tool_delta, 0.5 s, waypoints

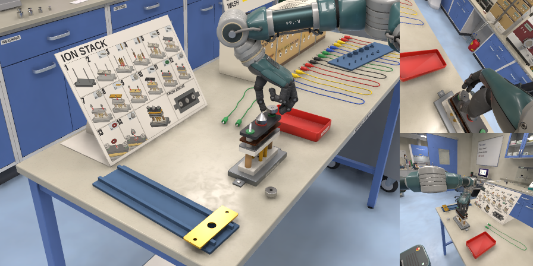R 177 491 977, -1 100 1, 99 1 -11, 30, tips 15 24 124, 23 70 126, 7 69 126, -10 41 65, -21 39 59. Base. Camera 636, 0 50 87, 100 0 0

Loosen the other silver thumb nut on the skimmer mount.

R499499500500500638500t499501500i500500500m500500500r500499501l500500500 B500501500
